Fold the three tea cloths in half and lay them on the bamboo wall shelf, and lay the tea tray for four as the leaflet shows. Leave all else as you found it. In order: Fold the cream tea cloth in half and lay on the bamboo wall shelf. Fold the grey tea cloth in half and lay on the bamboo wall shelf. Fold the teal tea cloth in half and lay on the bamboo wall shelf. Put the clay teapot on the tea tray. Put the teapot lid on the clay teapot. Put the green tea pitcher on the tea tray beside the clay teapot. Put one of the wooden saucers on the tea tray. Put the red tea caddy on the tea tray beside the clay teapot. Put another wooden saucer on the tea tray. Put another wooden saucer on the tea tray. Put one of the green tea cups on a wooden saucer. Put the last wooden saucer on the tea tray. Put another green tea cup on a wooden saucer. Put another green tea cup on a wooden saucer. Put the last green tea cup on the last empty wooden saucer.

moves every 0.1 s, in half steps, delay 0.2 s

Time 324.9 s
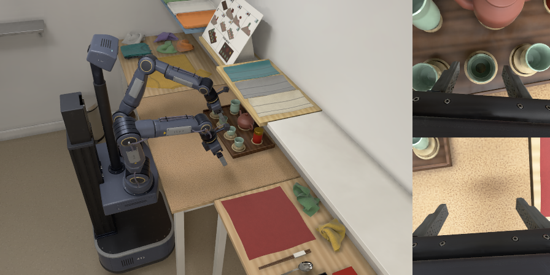C541 R525768526538591513533500406110e430703490 L532780619545589506513500401072e431709633

L453478496
L446478499500500500507
L436480500
L429482500500500500506
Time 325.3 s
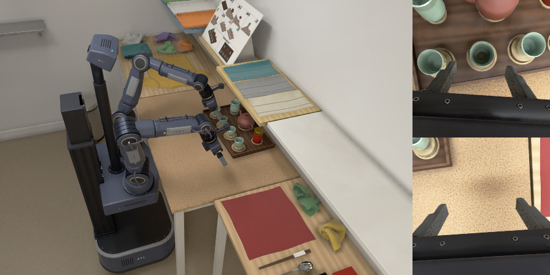C541 R525768526538591513533500406110e430703490 L524775618545589507513500401084e422705634

L423482501
L420484499499500502506
L420486499
L425486499500500500507
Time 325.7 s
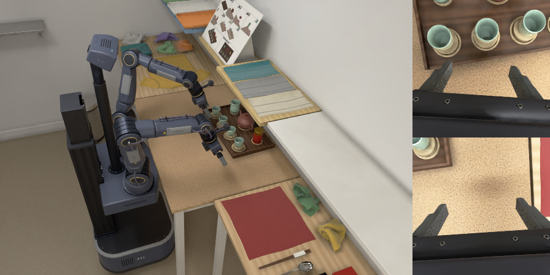C541 R525768526538591513533500406110e430703490 L507771618546589506513500401097e407703637

L426488500500500500500
L431492501499500502506
L437496502
L448496503
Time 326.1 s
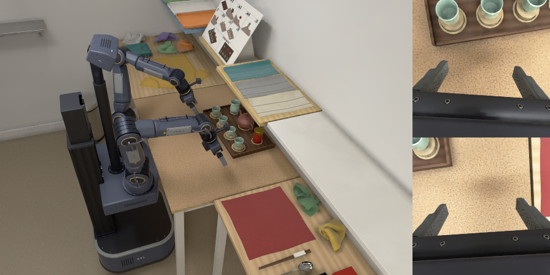C541 R525768526538591513533500406110e430703490 L494769618546589506513500401110e392703639

L467498500
hold
hold
hold
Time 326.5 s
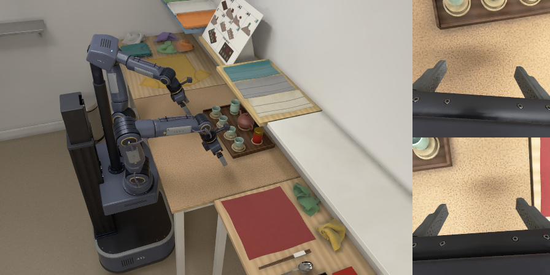C541 R525768526538591513533500406110e430703490 L485768618545589506513500401110e385703640

hold
hold
hold
hold
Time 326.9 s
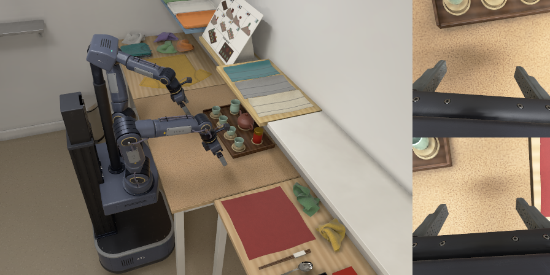C541 R525768526538591513533500406110e430703490 L485768618545589506513500401110e386703640

hold
hold
hold
hold
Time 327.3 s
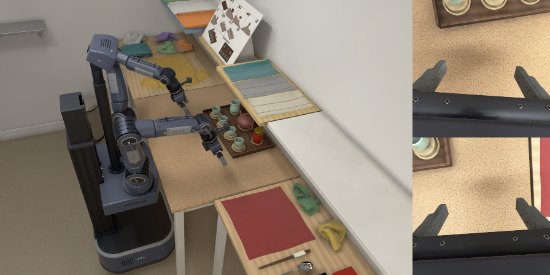C541 R525768526538591513533500406110e430703490 L485768618545589506513500401110e386703640

hold
hold
hold
hold
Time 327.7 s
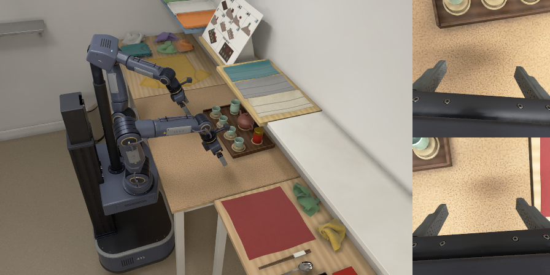C541 R525768526538591513533500406110e430703490 L485768618545589506513500401110e386703640

done
